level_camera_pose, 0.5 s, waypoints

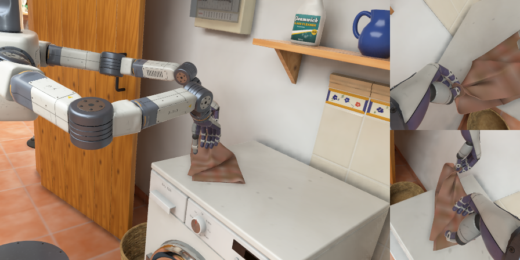R 64 417 1022, 0 100 0, 44 0 90, 52, tips 15 14 124, 21 80 126, 4 81 125, -12 82 122, -27 83 109. L 95 409 1226, 0 100 0, -100 0 -7, 0, tips 19 -48 121, 22 -62 125, 3 -48 124, -12 -51 122, -28 -53 109. Base. Camera 1361, 4 33 94, 99 -11 0
R516604506500600500544500590052t500500500i500500500m500500500r500500500l500500500 L524602557500600500400500493000t500500500i500500500m500500500r500500500l500500500 B500500500

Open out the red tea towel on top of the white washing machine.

R515612505500600500548500588052i500501500l500501500 Lt500480489i499515495m502506497
